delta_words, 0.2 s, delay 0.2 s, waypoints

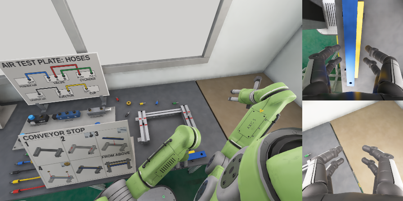R 458 526 441, 18 76 62, 96 0 -28, 48, tips 18 -32 147, 18 32 147, -18 32 147, -18 -32 147. L 127 708 194, -1 100 -1, -18 0 98, 60, tips 18 38 146, 18 -38 147, -18 -38 147, -18 38 147. Base. Camera 746, 0 78 63, 100 0 0

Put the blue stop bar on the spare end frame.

R right 1 open 1t500500500i500500500m500500500r500500500 L down 15 tipaway 1 ccw 1 open 1t500500500i500500500m500500500r500500500 B500499500
